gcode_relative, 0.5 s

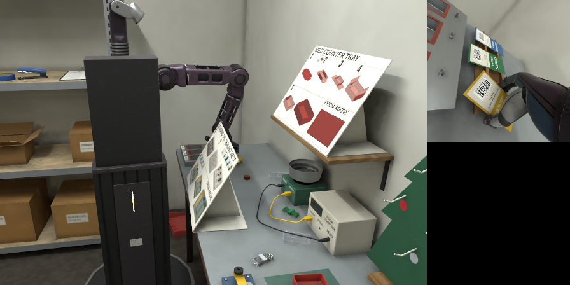R 176 -492 24, -9 -10 -99, 73 -68 0, 50, tips 13 6 105, 20 69 105, 5 69 105, -8 35 54, -18 33 49. Base. Camera -1323 12 705, 90 -25 -35, -26 -96 1

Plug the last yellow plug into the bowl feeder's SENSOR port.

G91 G1 X10.5 Y-6.4 Z-0.8 A-0.1 B-0.4 C16.9 S47.8
M100 (ring) 0.0 -1.0 1.0
